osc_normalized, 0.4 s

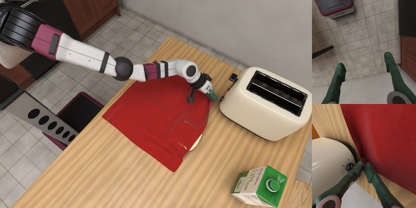R 414 -736 25, 23 -64 -73, 35 76 -55, 1. L 562 212 86, 0 0 -100, 0 100 0, 100. Camera -46 -757 730, 36 27 -89, 58 -82 -1

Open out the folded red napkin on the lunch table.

[0.000, 0.000, 0.000, 0.000, 0.000, 0.000, 1.00, 0.000, 0.000, 0.000, 0.000, 0.000, 0.000, -1.00]
